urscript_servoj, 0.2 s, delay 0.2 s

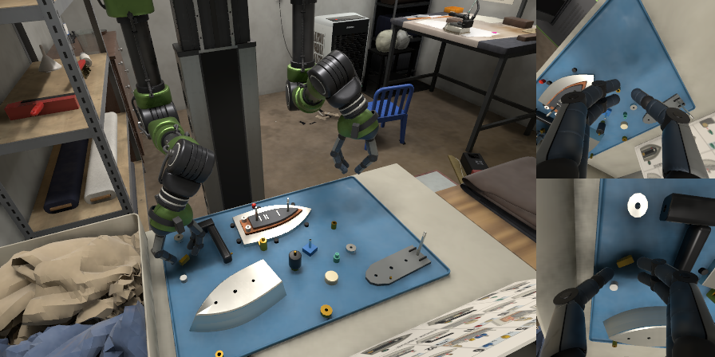R joints -7 -8 113 -39 -95 -108, 422 -247 843, -1 1 -100, -30 95 1, 32, tips 0 -25 145, 12 24 147, -12 24 147. L joints -15 -6 131 -35 -101 -132, 420 194 959, 0 -1 -100, 69 73 -1, 15, tips 0 16 145, 12 -16 147, -12 -15 146. Torso joints 654. Base. Camera 975 -219 1419, -76 26 -59, 36 93 -4
servoj([-0.1193, -0.1465, 1.9676, -0.6721, -1.6497, -1.8764]) # right
rq_move(191) # right
set_thumb([0.000, -0.025, 0.145]) # right
set_index([0.012, 0.024, 0.147]) # right
set_middle([-0.012, 0.024, 0.147]) # right
servoj([-0.2586, -0.1065, 2.2830, -0.6061, -1.7588, -2.3118]) # left
rq_move(226) # left
set_thumb([0.000, 0.016, 0.145]) # left
set_index([0.012, -0.016, 0.147]) # left
set_middle([-0.012, -0.015, 0.146]) # left
set_torso([0.654])
set_base([0.000, 0.000, 0.0000])

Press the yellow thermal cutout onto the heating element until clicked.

servoj([-0.1199, -0.1476, 1.9612, -0.6709, -1.6436, -1.8711]) # right
rq_move(189) # right
set_thumb([0.000, -0.026, 0.145]) # right
servoj([-0.2431, -0.1122, 2.2837, -0.6061, -1.7442, -2.3221]) # left
set_thumb([0.000, 0.016, 0.146]) # left
set_base([0.000, 0.000, -0.0001])
